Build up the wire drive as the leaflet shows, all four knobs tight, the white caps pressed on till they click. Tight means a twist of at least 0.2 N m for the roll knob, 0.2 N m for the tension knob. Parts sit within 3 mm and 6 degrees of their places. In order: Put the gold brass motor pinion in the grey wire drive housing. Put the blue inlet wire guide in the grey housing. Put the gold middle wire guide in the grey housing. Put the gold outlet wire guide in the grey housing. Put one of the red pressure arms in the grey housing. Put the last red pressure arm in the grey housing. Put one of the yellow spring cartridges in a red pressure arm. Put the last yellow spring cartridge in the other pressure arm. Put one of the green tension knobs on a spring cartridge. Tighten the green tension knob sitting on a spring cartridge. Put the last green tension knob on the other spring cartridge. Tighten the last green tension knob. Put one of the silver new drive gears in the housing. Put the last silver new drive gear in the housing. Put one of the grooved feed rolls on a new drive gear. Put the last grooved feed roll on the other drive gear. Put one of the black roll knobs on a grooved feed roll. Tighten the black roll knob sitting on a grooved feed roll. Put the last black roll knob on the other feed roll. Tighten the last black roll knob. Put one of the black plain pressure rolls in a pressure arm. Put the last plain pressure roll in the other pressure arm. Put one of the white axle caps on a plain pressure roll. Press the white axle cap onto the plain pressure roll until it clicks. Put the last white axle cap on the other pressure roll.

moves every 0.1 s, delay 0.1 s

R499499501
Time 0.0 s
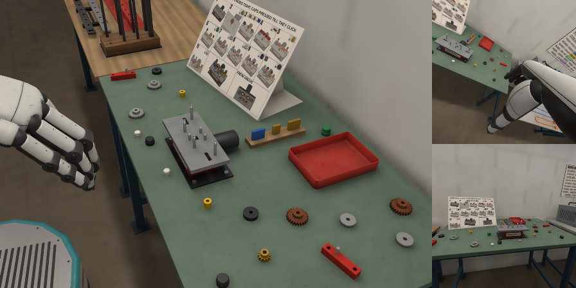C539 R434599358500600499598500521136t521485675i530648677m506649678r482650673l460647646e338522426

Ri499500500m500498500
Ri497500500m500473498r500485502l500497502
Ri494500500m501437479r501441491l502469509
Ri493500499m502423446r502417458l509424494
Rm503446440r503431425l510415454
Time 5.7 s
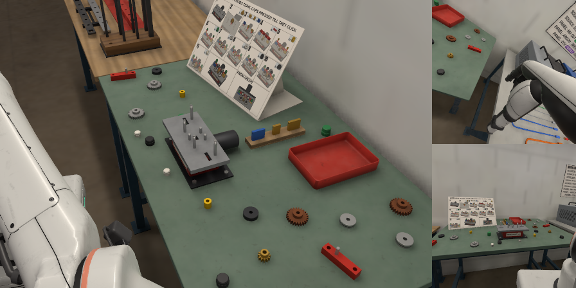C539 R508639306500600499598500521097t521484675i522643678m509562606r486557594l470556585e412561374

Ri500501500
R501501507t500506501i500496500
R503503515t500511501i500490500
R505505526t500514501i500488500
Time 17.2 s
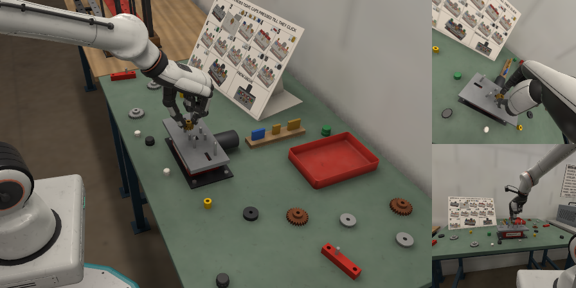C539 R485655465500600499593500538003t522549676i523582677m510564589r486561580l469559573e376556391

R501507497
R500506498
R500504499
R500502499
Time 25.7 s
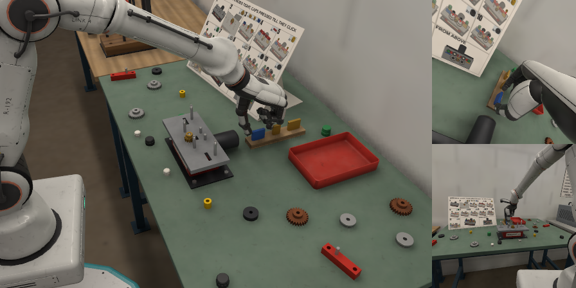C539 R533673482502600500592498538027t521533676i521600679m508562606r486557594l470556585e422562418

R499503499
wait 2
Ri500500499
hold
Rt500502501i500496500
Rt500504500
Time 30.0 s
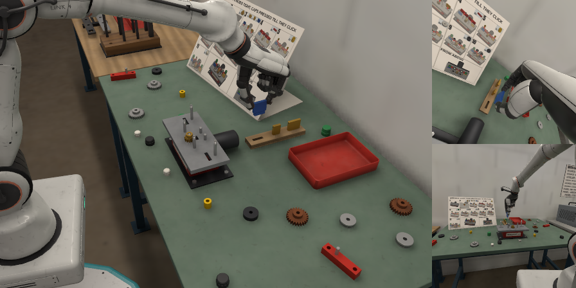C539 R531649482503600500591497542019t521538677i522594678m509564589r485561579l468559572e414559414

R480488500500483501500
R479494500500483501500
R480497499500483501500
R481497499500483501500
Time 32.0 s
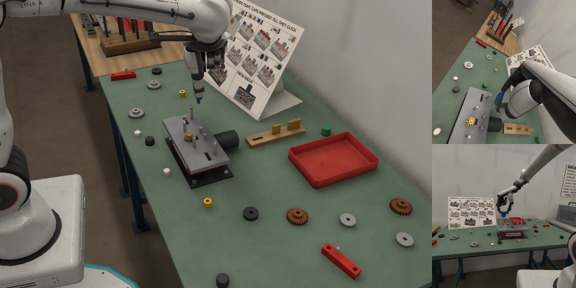C539 R488641485502600503485497599019t521538677i522594678m509564589r485561579l468559572e406556408

R482506499499484501500
R484515499499486501500
R490525499499492502500
R497530499
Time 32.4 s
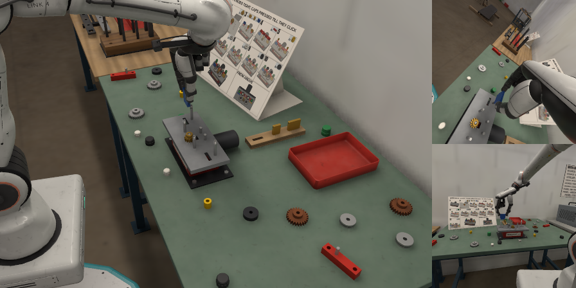C539 R481645485501600503464498593019t521538677i522594678m509564589r485561579l468559572e408556409

R499527498500500501500
R499520498
R499512499
R499506499
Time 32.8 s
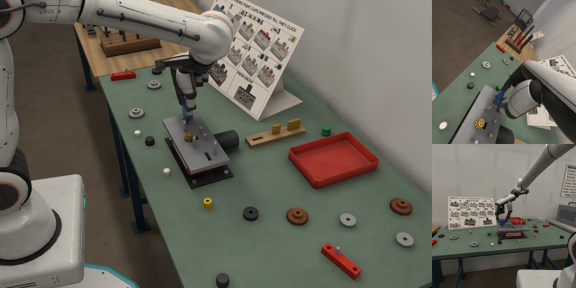C539 R481656485500600502464498593019t521538677i522594678m509564589r485561579l468559572e411557411

hold
hold
hold
R499500500500499500500
R499501501499499500500
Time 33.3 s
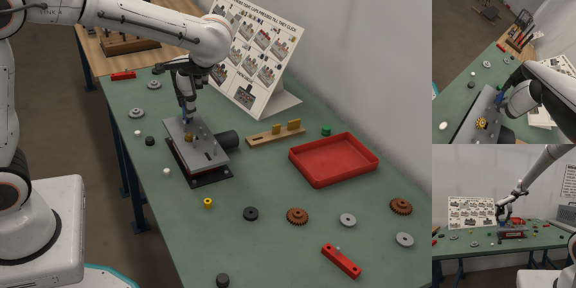C539 R480657485500600503464498593019t521538677i522594678m509564589r485561579l468559572e412557411

R499503502498499500500
R498503503498498500500
R499503502
R500501500
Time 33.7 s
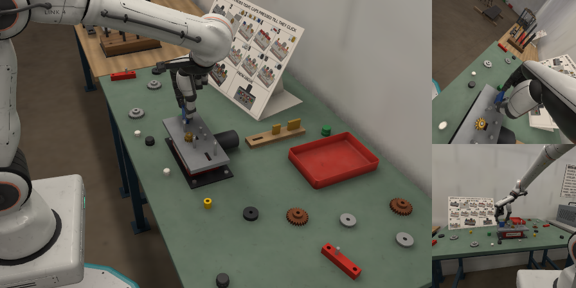C539 R480658486500600500462500592019t521538677i522594678m509564589r485561579l468559572e413558412

R500500498
hold
R499499499
hold
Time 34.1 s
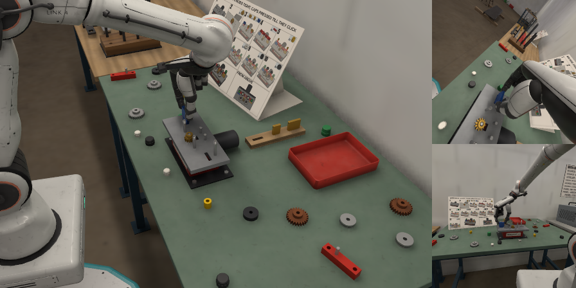C539 R480659486500600500461500592019t521538677i522594678m509564589r485561579l468559572e414558413

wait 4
R500500498
R499501499
R499501499
R499501499
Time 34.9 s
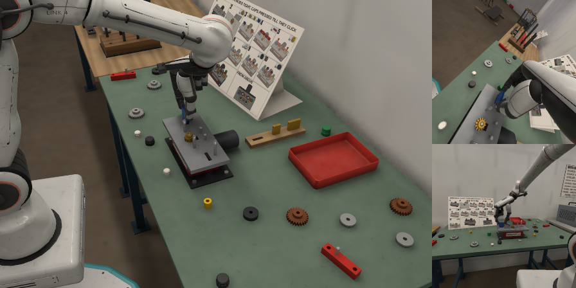C539 R480659486500600500461500592019t521538677i522594678m509564589r485561579l468559572e414558413

hold
R499500499
hold
hold
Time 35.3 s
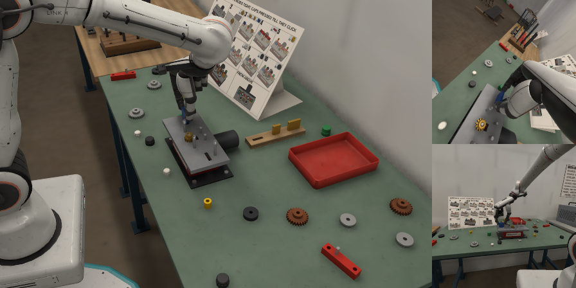C539 R480660486500600500461500592019t521538677i522594678m509564589r485561579l468559572e414558413

R499500499
R499501499
R499502499
R499502499
R499502499
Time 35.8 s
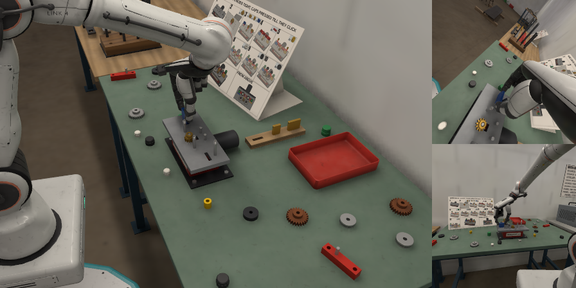C539 R480661486500600500461500592019t521538677i522594678m509564589r485561579l468559572e414558413

hold
hold
Rt501512497i502490498
Rt500504499i500497499
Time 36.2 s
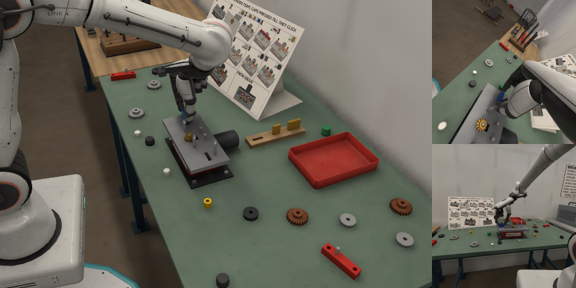C539 R480661486500600500461500592019t521538677i522593678m509564589r485561579l468559572e414558413

Rt500499500i500501500
Rt500499500i500501500
Rt500498500i500502500
R500500499t500498500i500502500
Rt500496500i500504500m500499502r500499502l500499502
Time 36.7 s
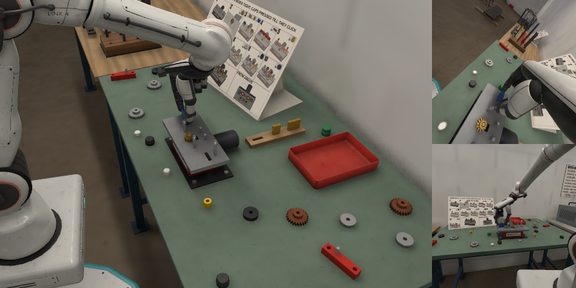C539 R480661486500600500461500592023t521536677i522596678m509564589r485561579l468559572e414558413

Ri500504500m500499508
Rm500497511r500497508l501497507
Rm500498510r500498505l502496506
Rm500500503r501496506l502498507
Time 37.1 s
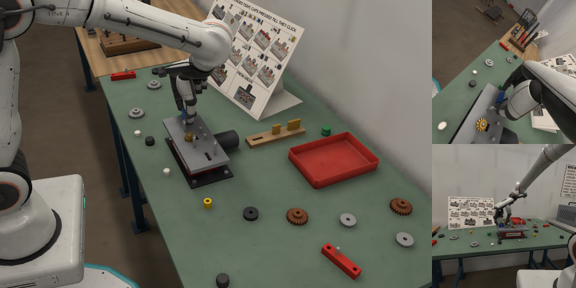C539 R480662486500600500461500592028t521532677i522600678m509562597r485559583l468558575e414558413

Rm500500503r501498505l501500505
Rm500500503l500501504
Rm500500503r500500503l500500503
Rm500501503r499501502
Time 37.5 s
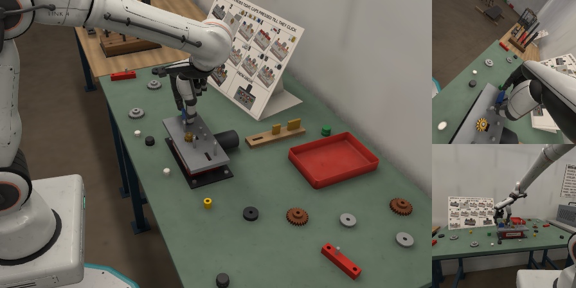C539 R480662486500600500461500592028t521532677i522601678m509561602r486556591l469556583e414558413

Rr499501502l501500501
R499495499r500501502
R499491499t500501500
R500485499
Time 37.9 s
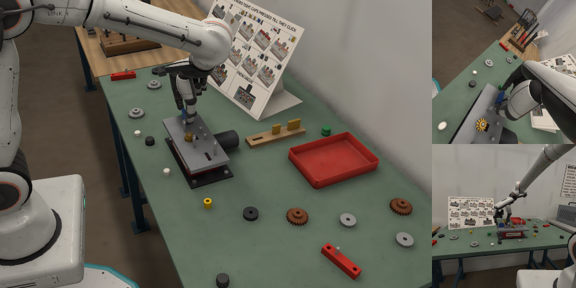C539 R480660486500600500461500592028t521532677i522601678m509561605r486557593l470556585e414558413

R501479499
R501471499500501500500
R503468499500502500500
R509473500500507500500
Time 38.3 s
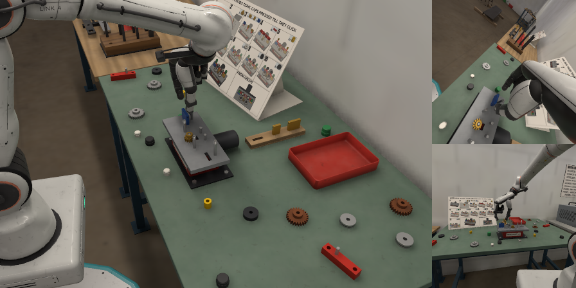C539 R480650486500600500462500593027t521533677i522601678m509561605r486557594l470556585e411557411

R517482500500512500500
R521492500500515500500
R521499500500516500500t500503500i499498500
R521501501500516500500t500505500i499496500
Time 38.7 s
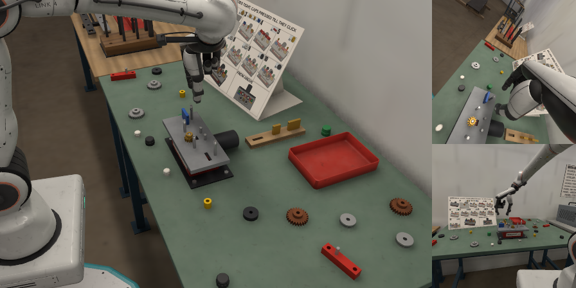C539 R488644486500600500480500598027t521533677i522601678m509561605r486557594l470556585e410557410

R522501500500516499500i500495500
R522502499500516498500t500504500i500495500
R521502499501516498500t500504500i500495500
R521502500501516499500t500499500i500499500
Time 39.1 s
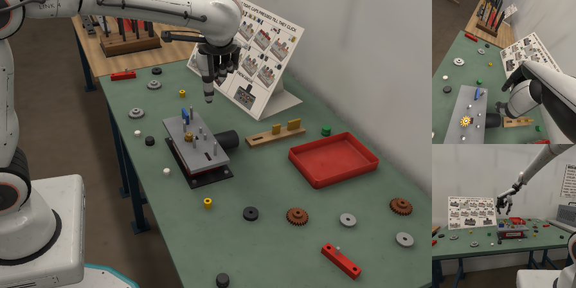C539 R498645486500600499504501600019t521538677i521596678m509561605r486557594l470556585e412557411

R521502500500516499500t500504499i500495499m500500499r500500499l500500499
R522502500500516498500t500502500i500497500m500500501r499500500l500499500
R522502500500516498500t500504499i500496499m500501500l500500499
R522502500500516498500t501508498i501492498m500500497r500501497l500501497
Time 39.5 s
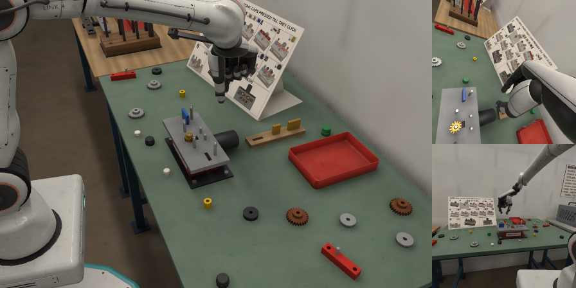C539 R508646486499600499528501596014t521541676i522592678m509561605r486557593l470555584e413558411

R522502500500516498500t500501500i500499500m499500500r501500500l501500500
R522502500500516498500t500503500i500496500m500500499r500500499l501500499
R522502501501516498500t500506499i501493499m500500496r500500496l500501497
R522502501500516499500t499497501i499503501m500500502r500500501l500500501
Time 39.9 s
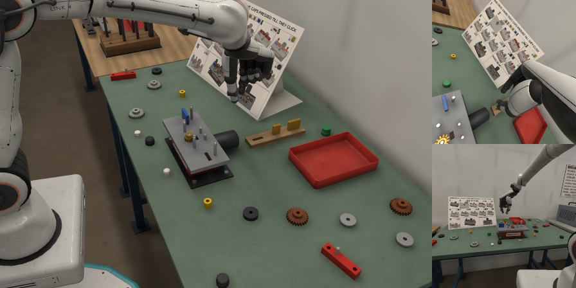C539 R518647487500600499551501586008t522545676i522587677m509562603r486557592l470556583e415558412

R522502501500516499500i499506501m500500503r500500503
R522501501500516498500r500500503
R522501501500516498500t500497500r500500501
R522501501500516498500
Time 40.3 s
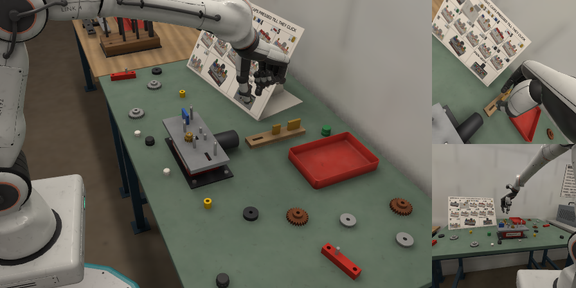C539 R529648487499600500570501571013t521542677i522591678m509562605r486557593l470556584e419560414

R522502500499516498500
R521503500499515499500
R521505501500515499500
R520514501500515498500
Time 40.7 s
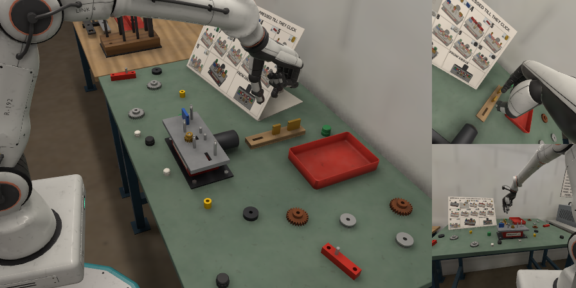C539 R539649487499600499585501553014t521541676i522591678m509562605r486557594l470556584e423562418

R518524501499513498500
R511530501499508499500
R504529500500504499500
R499524499
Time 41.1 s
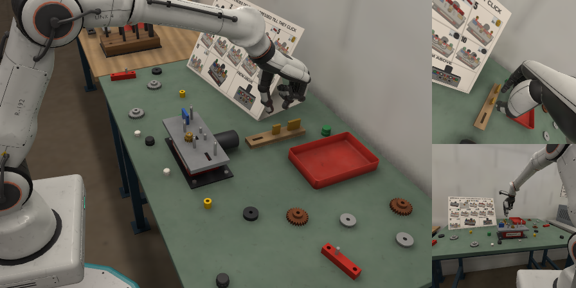C539 R546660488499600499592501538014t521541676i522591678m509562605r486557594l470556584e429566422

R498519498
R499512498
R499507498
R499502499
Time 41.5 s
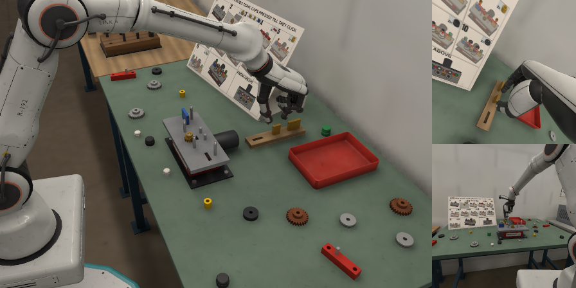C539 R545667487500600499593500538014t521541676i522591678m509562605r486557594l470556584e431567423

hold
hold
hold
R501501500
R501504500
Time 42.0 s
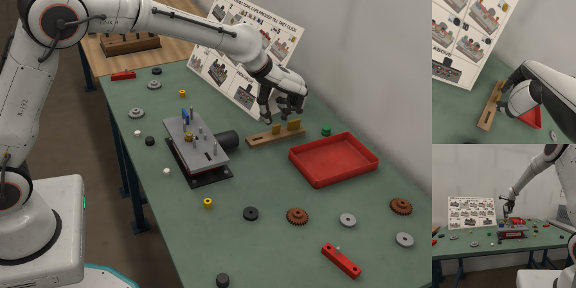C539 R545668487500600499593500538014t521541676i522591678m509562605r486557594l470556584e431567423

R501507500
R500509500
R500510499
R500510498
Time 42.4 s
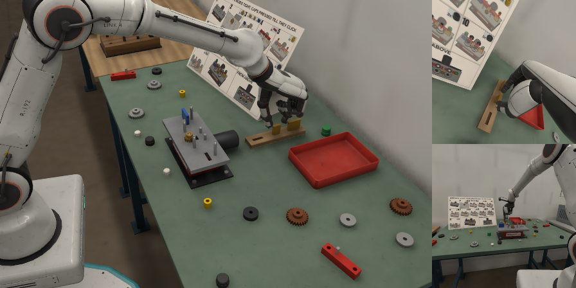C539 R546672488500600499593500538014t521541676i522591678m509562605r486557594l470556584e433568424

R500507498
R499504499
hold
hold
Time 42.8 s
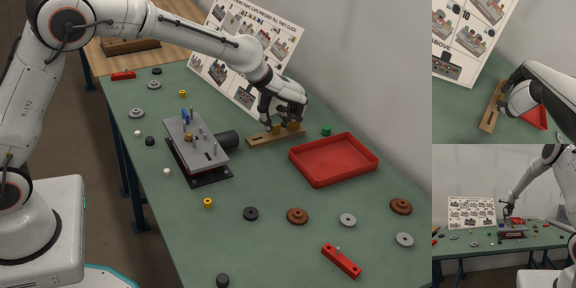C539 R546675488500600499593500538014t521541676i522591678m509562605r486557594l470556584e434569424

Ri499501500
R500499499
Ri499502500
hold
hold
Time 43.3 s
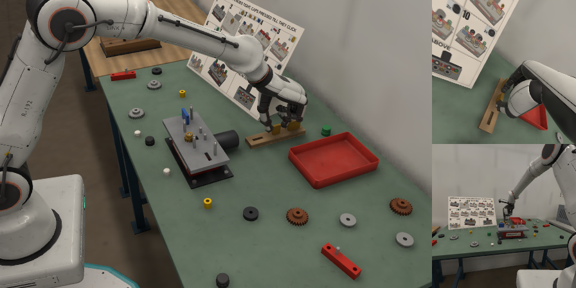C539 R546675488500600499593500538014t521541676i521591678m509562605r486557594l470556584e434569424

Rt500504501i500497501
hold
Rt500504500i500495500
Rt500506500i501493500
Rt500501500i500496500
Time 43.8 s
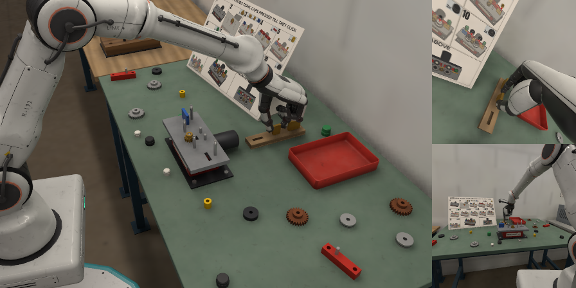C539 R546675488500600499593500538009t521544677i522587679m509562605r486557594l470556584e434569424

Rt501507498i501493498m500500499r500500499l500500499
Rt501514495i502487495m500500496r500500496l500500497
Rt502520494i503483494m500499495l501500496
Ri503483494m500500495r500500496l501501496
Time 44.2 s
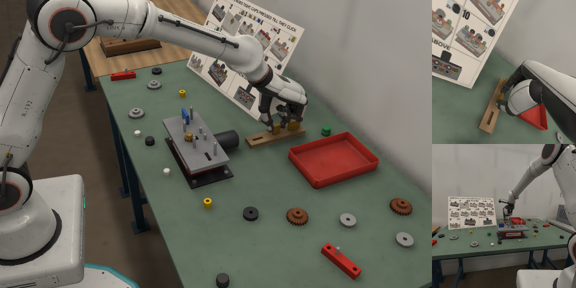C539 R546675488500600499593500538007t521546677i522585678m509562603r486557591l470556582e434569424

Rm500500495r500500496l501501496
Ri503482494m500500496r500500496
Rm500500496r500501496l500501497
Rm500500496r500501496l500501497
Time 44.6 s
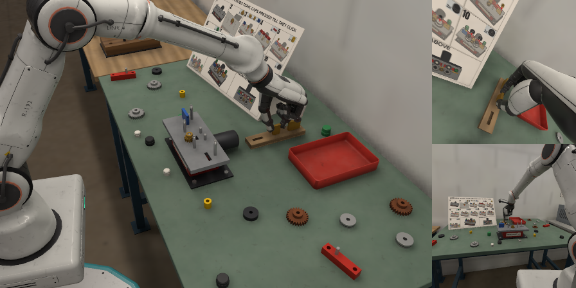C539 R546675488500600499593500538006t521546677i523585678m509562597r486557586l470557578e434569424

Rm500500496r499501496l500501497
R500497499i502483494m500500496r499501496l500501497
R500495499m500501496
R499493499r500502498l500501498
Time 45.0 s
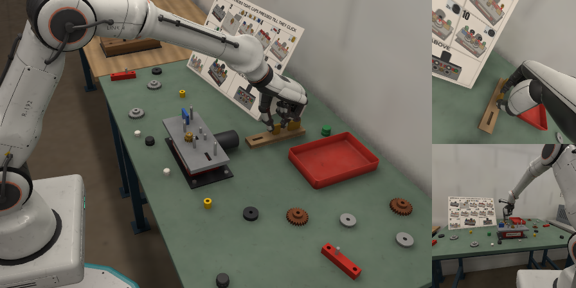C539 R547674488500600499593500538006t521546677i522585678m510562592r486558581l469558574e434569424

R499491499m500502498l500501499
R499489499
R499488499r499502499
R499488499
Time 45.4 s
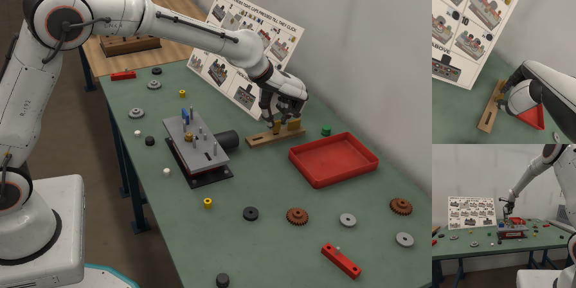C539 R546671488500600499593500538008t521546677i522585678m510564589r486560580l469559572e433568424

R499489499
R499490499
R499493499
R499495499
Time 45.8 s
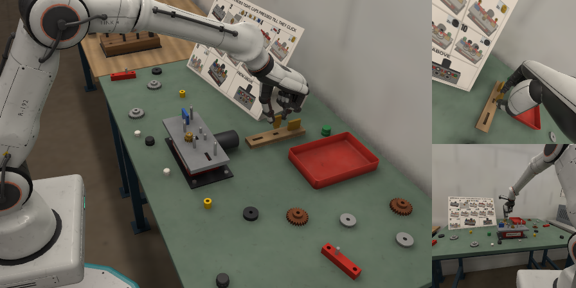C539 R546667488501600499593500538008t521546677i522585678m510564589r485561579l469559572e431567423

hold
hold
R500498499
hold
hold
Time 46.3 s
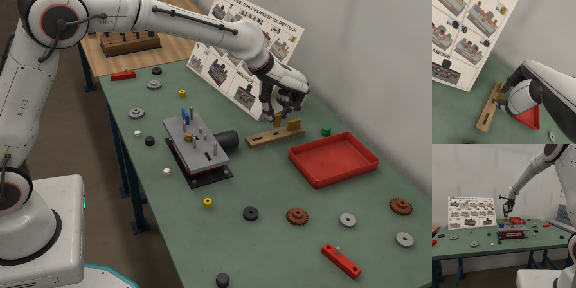C539 R546666488500600499593500538008t521546677i522585678m510564589r485561579l469559572e431567423

R499495499
R499489499
R499482499
R499477499500499500500
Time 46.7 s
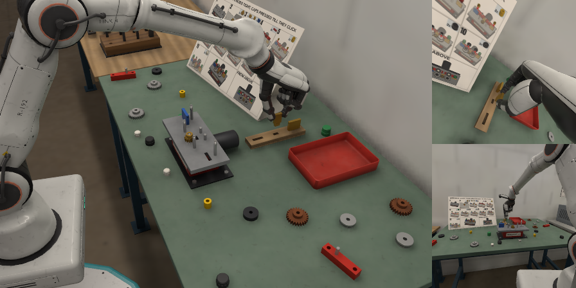C539 R546664488500600499593500538008t521546677i522585678m510564589r485561579l469559572e431567423

R497471499500497500500
R493467497500495500500
R486471494500490500500
R480481491500485501500
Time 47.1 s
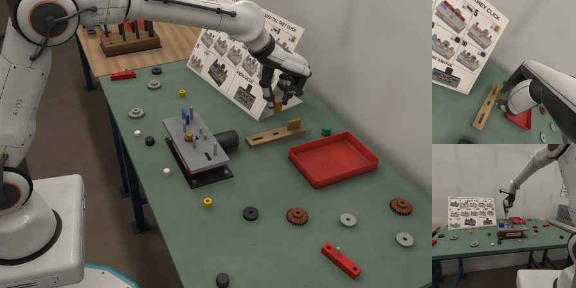C539 R545653487501600499591500542008t521546677i522585678m510564589r485561579l469559572e427565420

R478490490500483501500
R478495490500483501500
R479497491500484501500
R479498491500484501500
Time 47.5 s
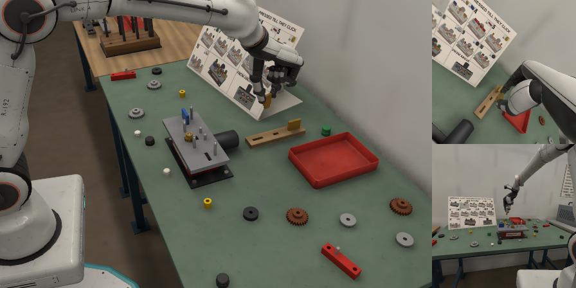C539 R536647484501600498578500562008t521546677i522585678m510564589r485561579l469559572e421561415

R479498491500484501500
R478498491501483501500
R478498490501483502500
R478498490500483502500
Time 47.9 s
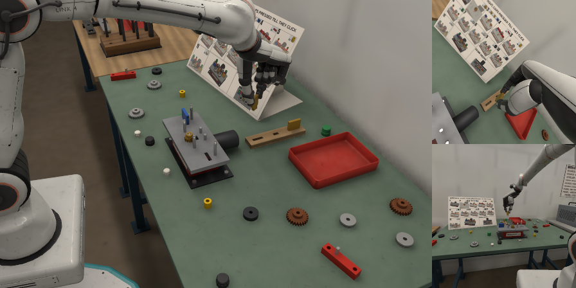C539 R527646481502600499561500579008t521546677i522585678m510564589r485561579l469559572e417559412

R479497490500484501500
R479498490500484501500
R478498490500484502500
R478498491500484502500
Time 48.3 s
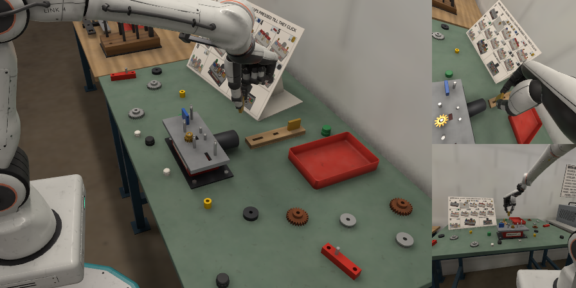C539 R517645477503600499539500592008t521546677i522585678m510564589r485561579l469559572e414558409

R478498491500483502500
R478498491500483502500t503519494
R478498491499483502500
R478498491499484501500
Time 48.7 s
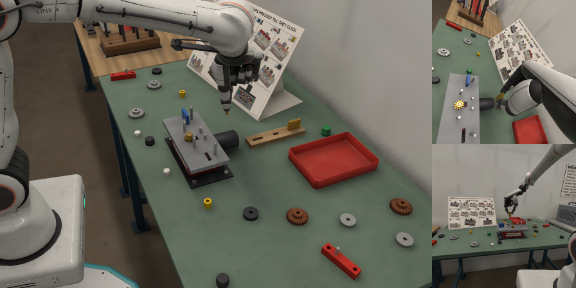C539 R508644474502600500515500599007t521546677i522585678m510564589r485561579l469559572e412557408

R479498491499484501500
R479498491499484502500
R479498491499483502500
R479499490500483502500
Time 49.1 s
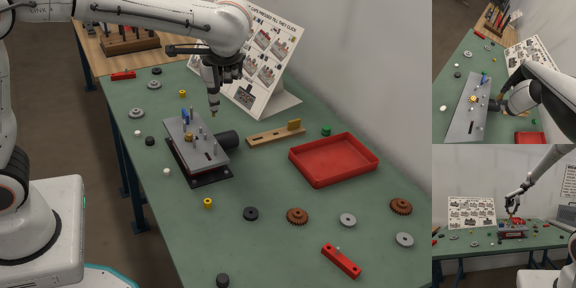C539 R498643471503600500490500599007t522546676i522586678m510564589r485561579l469559572e410557407

R479501490500484502500
R480506491499485502500
R486517495499490502500
R493527497499495502500
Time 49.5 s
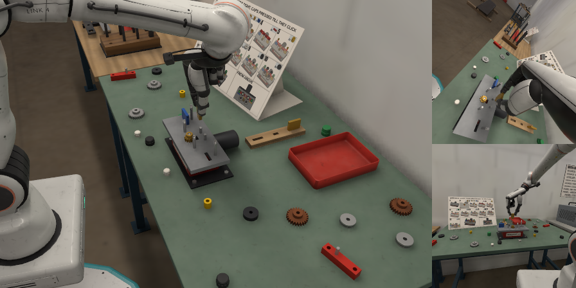C539 R490644467503600501466500594007t522546676i522586678m510564589r485561579l469559572e409556407

R497527498
R499519499
R499511500
R499505500
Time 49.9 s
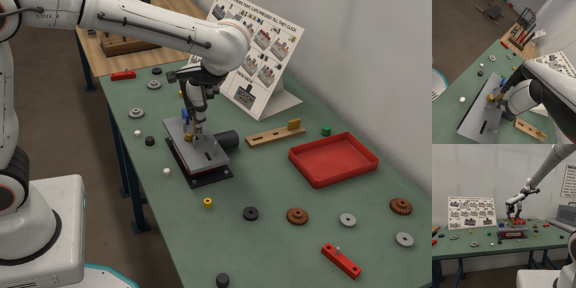C539 R488655467501600500462500592007t522546676i522586678m510564589r485561579l469559572e413557408

hold
hold
R500499499
hold
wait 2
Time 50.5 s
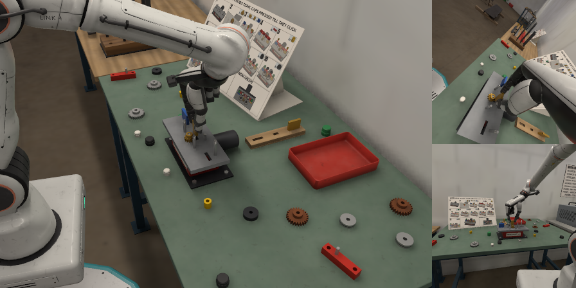C539 R488656467501600500462500593007t522546676i522586678m510564589r485561579l469559572e413558408

R500500499
R501501499
R501502499
R500503499
R499503500
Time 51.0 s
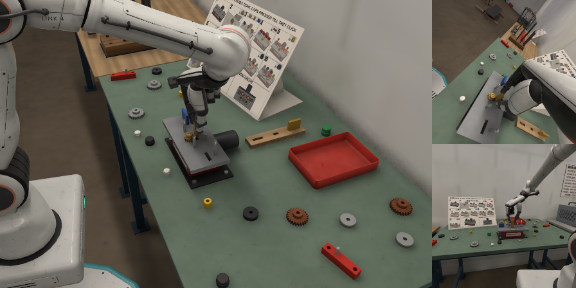C539 R488657467501600500462500593007t522546676i522586678m510564589r485561579l469559572e414558408

R499503500
R499503499
R499502499
Rt501518495
